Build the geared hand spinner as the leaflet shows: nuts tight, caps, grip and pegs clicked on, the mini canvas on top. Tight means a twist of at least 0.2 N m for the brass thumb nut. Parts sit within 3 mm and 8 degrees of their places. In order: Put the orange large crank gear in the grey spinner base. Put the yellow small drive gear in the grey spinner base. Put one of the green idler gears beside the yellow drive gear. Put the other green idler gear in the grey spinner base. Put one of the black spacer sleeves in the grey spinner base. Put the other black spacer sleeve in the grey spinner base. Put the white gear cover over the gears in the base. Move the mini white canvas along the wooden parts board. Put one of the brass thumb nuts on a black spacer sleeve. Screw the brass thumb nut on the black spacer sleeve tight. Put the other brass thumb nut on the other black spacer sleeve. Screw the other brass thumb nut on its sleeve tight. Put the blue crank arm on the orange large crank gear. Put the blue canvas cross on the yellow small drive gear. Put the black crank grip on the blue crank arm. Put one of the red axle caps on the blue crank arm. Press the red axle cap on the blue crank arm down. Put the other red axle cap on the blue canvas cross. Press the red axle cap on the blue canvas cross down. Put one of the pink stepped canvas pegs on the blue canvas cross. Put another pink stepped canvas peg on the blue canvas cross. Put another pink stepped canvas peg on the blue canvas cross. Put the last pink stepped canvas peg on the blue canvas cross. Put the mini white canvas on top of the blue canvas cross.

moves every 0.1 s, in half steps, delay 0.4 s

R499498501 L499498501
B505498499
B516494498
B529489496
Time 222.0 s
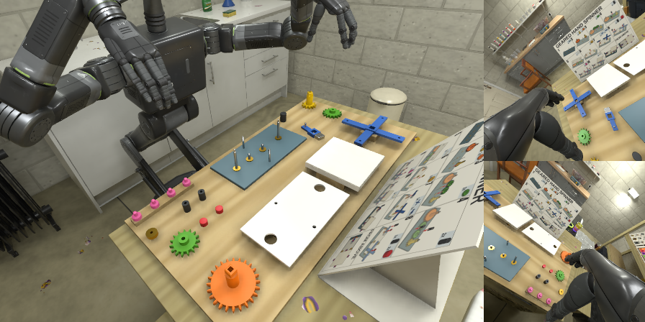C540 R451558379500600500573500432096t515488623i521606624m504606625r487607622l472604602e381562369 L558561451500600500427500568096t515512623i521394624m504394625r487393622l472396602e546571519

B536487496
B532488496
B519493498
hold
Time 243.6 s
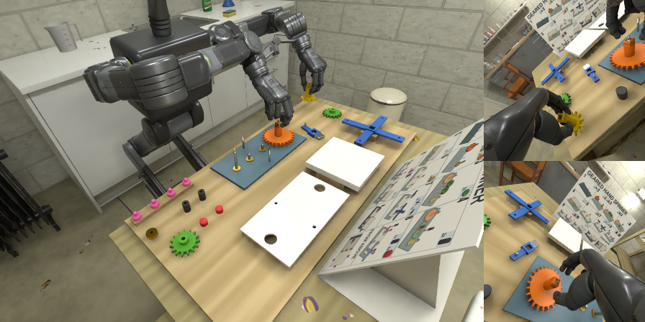C540 R518604422500600497569498427040t515519625i524574625m506575626r490541566l478539560e448552378 L552606475500600499439500579015t515469624i524438625m506439625r490459557l479459552e535575569

R427504397 L420484404500478500500e543472329
R427502400500494500500 L422484406500478500500e524438344
R429504399 L423484404501478499500e507418347
R427504397500494500500 L422484403500476500500e491406353
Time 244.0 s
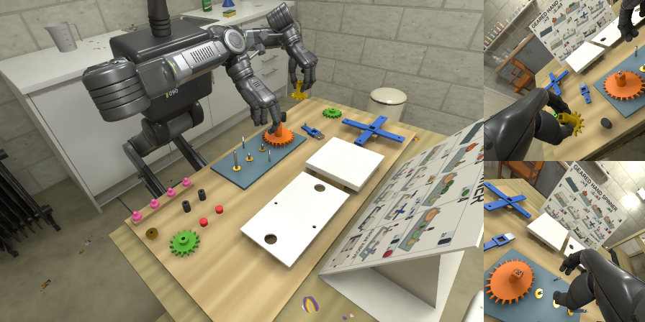C540 R506601403500600498571498429040t515519625i524574625m506575626r490541566l478539560e428554364 L540599458500600499429500570015t516469624i524438626m506440625r490457556l478458551e551583537

R429506396501494501500 L420484404500476500500e474398359
R427504397 L422484406500476500500e458398369
R429504396501496499500 L422484406500478500500e443394379
R429504399501496499500 L424484406499478501500e429396390
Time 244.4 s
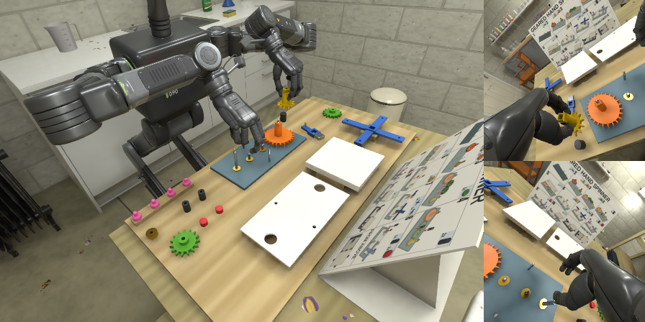C540 R493602383500600498573499432040t515519625i524574625m506575626r490541566l478539560e405558356 L525596439500600500419500559015t516469624i524438626m506440625r490457556l478458551e553570508

R430504397500494500500 L424484406499478501500e412398396
R430504400500494500500 L423484407499480501500e400406405
R431510399500496500500 L423488407500482500500e389416410
R434518404500496500500 L427494409499484499500e395448416
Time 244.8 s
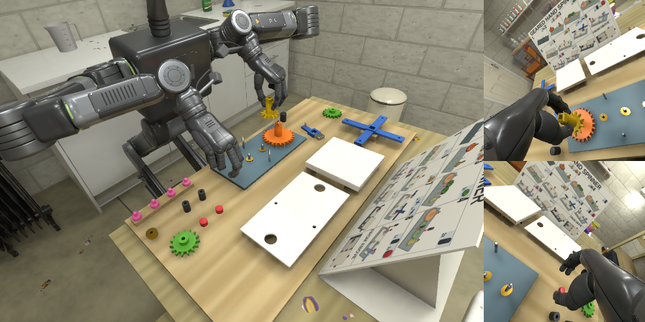C540 R480604364500600499575499434040t515519625i524574625m506575626r490541566l478539560e383563356 L511594421500600500411500546015t516469624i524438626m506440625r490457556l478458551e543550484

R440526413 L432500416497486500500e410494414
R457538441500498500500 L450516440499490501500
R479542468 L470526465499494501500
R493530490 L490524487
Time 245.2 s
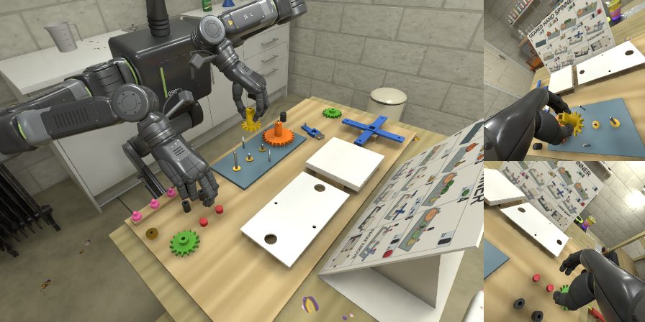C540 R466606344500600500578500437040t515519625i524574625m506575626r490541566l478539560e367567359 L496592403500600501406500534015t516469624i524438626m506440625r490457556l478458551e524534467

hold
hold
R499498504
hold
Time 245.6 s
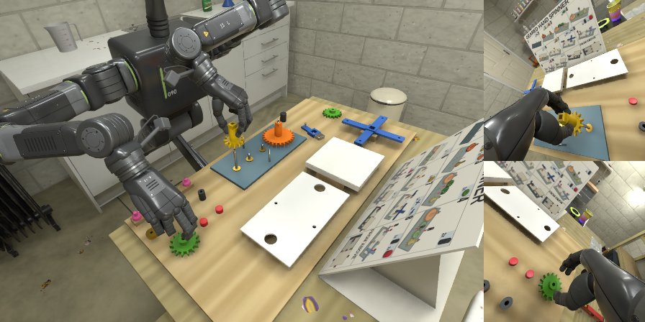C540 R459613333500600501578500438040t515519625i524574625m506575626r490541566l478539560e362570361 L488595391500600501404500528015t516469624i524438626m506440625r490457556l478458551e516538457

hold
hold
L500498503
hold
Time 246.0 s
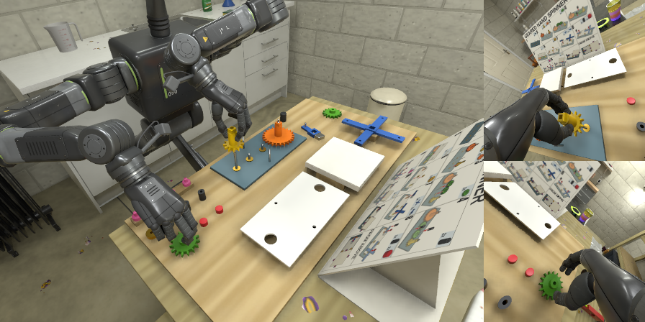C540 R459614333500600500578500438040t515519625i524574625m506575626r490541566l478539560e362570361 L488596391500600500404500528015t516469624i524438626m506440625r490457556l478458551e516538457

R501496504
R503496506 L501498504
hold
R501496504
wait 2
Lt500486496i499509497m500506498
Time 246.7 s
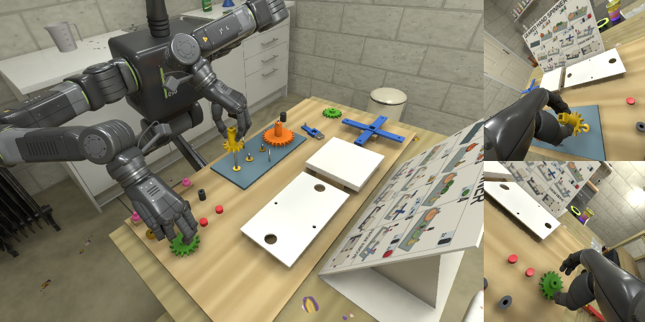C540 R459614333500600500578500438040t515519625i524574625m506575626r490541566l478539560e362570361 L488596391500600500404500528015t516469624i524438626m506440625r490457556l478458551e516538457

L501502504497500500500
L503506506496500501500
L503510506
L501510504
L500510503
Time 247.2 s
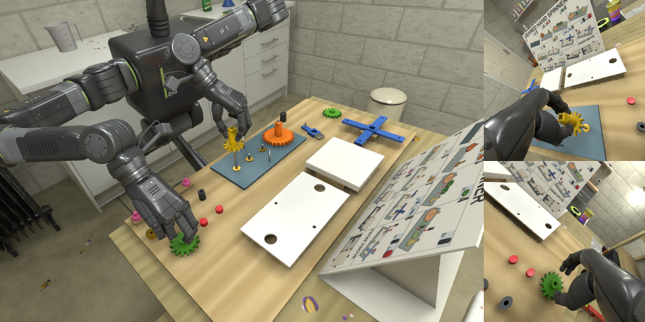C540 R459614333500600500578500438040t515519625i524574625m506575626r490541566l478539560e362570361 L488596391500600500404500528015t515469624i524438626m506440625r490457556l478458551e516538457

L500510503
L500510503
L500512503
L500512503
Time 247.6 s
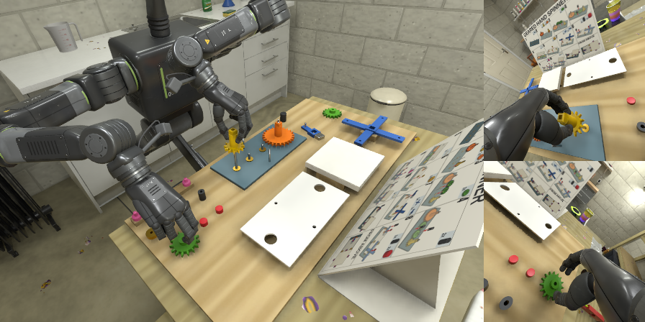C540 R459614333500600500578500438040t515519625i524574625m506575626r490541566l478539560e362570361 L488598392499600498404500528015t515469624i524438626m507440625r490457556l478458551e517540457

L499510504t502486496e504514496
Le504514496
L500500503
hold
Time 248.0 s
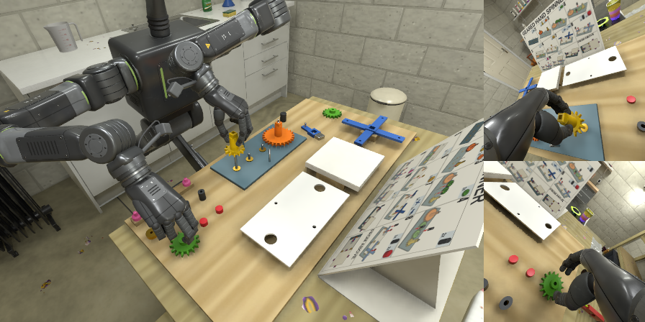C540 R459614333500600500578500438040t515519625i524574625m506575626r490541566l478539560e362570361 L488601392499600498404500528015t515469624i524438626m507440625r490457556l478458551e518541457

hold
L500502503
L500520503
L500544503e507540487
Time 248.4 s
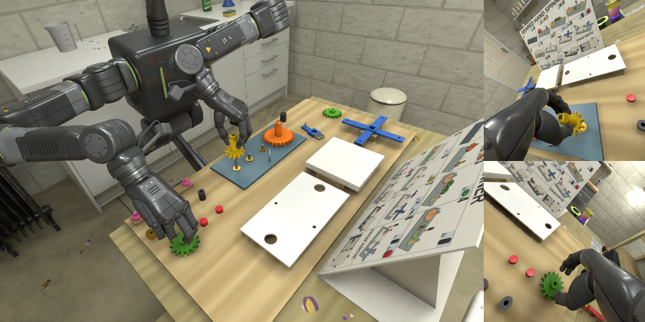C540 R459614333500600500578500438040t515519625i524574625m506575626r490541566l478539560e362570361 L488602392499600498404500528015t515469624i524438626m507440625r490457556l478458551e518543456

L500558503e514558486
L500558503t503486496
L500542503
L500528503e506532494
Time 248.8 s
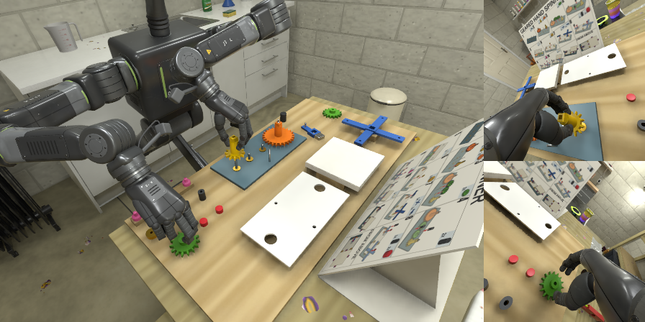C540 R459614333500600500578500438040t515519625i524574625m506575626r490541566l478539560e362570361 L488606392499600498404500528015t515469624i524438626m507440625r490457556l478458551e519545456

R500496503 L500512503499500501500
hold
L500498503
hold
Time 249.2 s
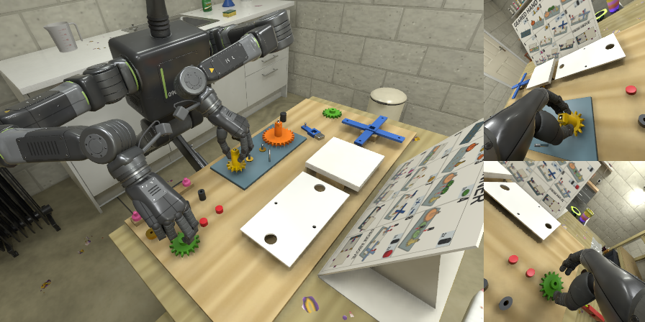C540 R459614333500600500578500438040t515519625i524574625m506575626r490541566l478539560e362570361 L488615392499600498404500528015t516470624i524438625m507440625r490457556l478458551e520554454

hold
Lt501493498i499504499m500503499
Lt500501500i500501500m500501500
Li500499500m500499500
Lt500501500i500498500m500498500
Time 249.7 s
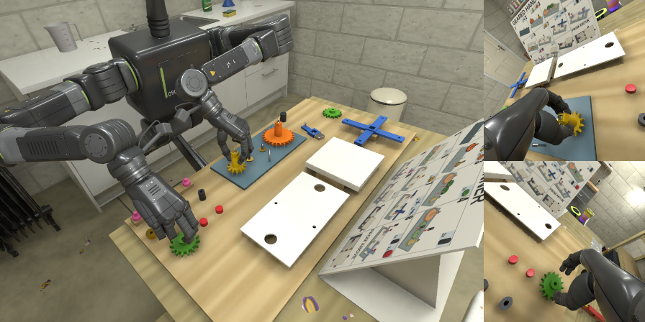C540 R459614333500600500578500438040t515519625i524574625m506575626r490541566l478539560e362570361 L488616392499600498404499528015t516470624i524438625m507440625r490457556l478458551e521555454

Lt500501500i500498500m500497500
Lt500502500i500497500m500497500
Lt500508500i500492500m500490500r500500503l500501503
Lt499509500i499490500m500488500r500501504
Lt499506500r500503505l501502506
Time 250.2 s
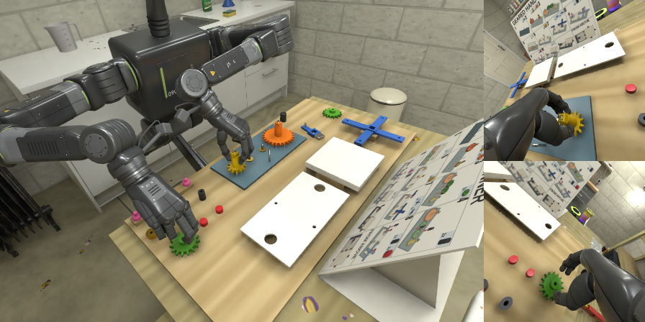C540 R459614333500600500578500438040t515519625i524574625m506575626r490541566l478539560e362570361 L488616392499600498404499528020t516472625i525436626m507438626r490457556l478458551e521555454

Lm500496500r500502505l500501503
Lr500500504l500500503
Lr500499503l500500502
R500498503500494500500 L500484503r500500502
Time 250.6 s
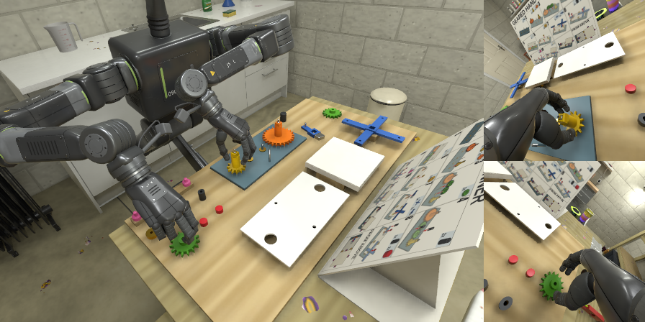C540 R459614333500600500578500438040t515519625i524574625m506575626r490541566l478539560e362570361 L488616392499600498404499528039t515480625i524426626m507426626r490459560l478460554e521555454

R500496503500482500500 L500460503r500500502
R500496503500480500500 L510436510r500501501l501500501
L527422524500502500500e517440537
L551430545500506500500r500500501e534430562
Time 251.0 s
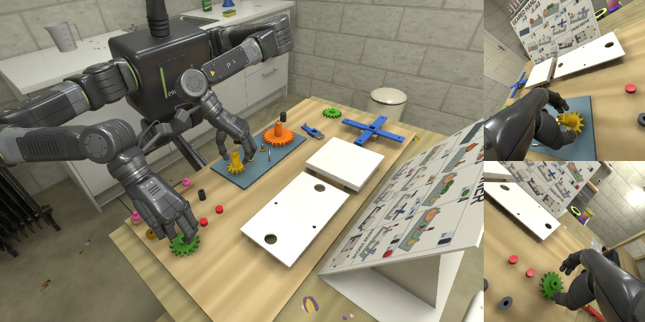C540 R459614333500600500579500439040t515519625i524574625m506575626r490541566l478539560e362570361 L488615392499600498404499528040t515481625i524425626m507426626r490459565l478460558e521555454

L577452565500506500500l500501501
L591478579501508499500
L597496581501508499500
L598500580501510499500e573504608
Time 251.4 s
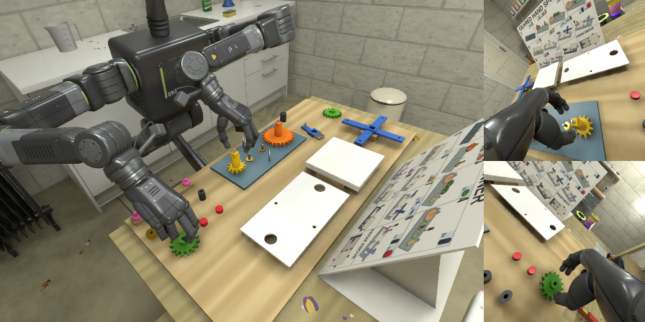C540 R459614333500600501584500446040t515519625i524574625m506575626r490541566l478539560e362571361 L492603395499600498404500529040t515481625i524425626m507426626r490460566l479460559e524546460

L597502579500508500500e564510611
L595500580500510500500e556514617
L594502581501510499500e550520623
L597504581501510499500e540522627
